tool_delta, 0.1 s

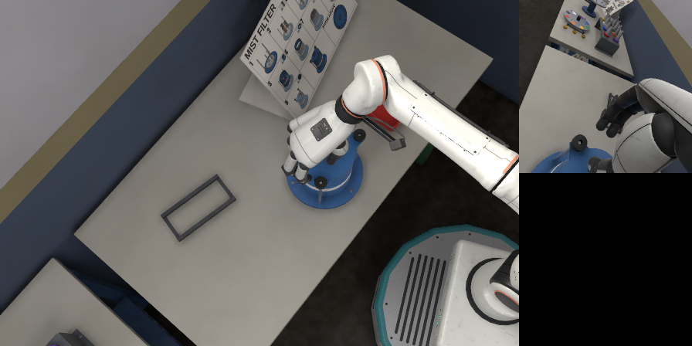R 23 1208 414, -1 100 2, -89 0 -45, 44, tips 22 34 176, 34 99 178, 9 99 178, -14 57 94, -30 56 85. Camera 2308, -9 95 31, 100 9 0

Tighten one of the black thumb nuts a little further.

R511501502501502482501t500500500i500500500m500501499r500500500l500500500
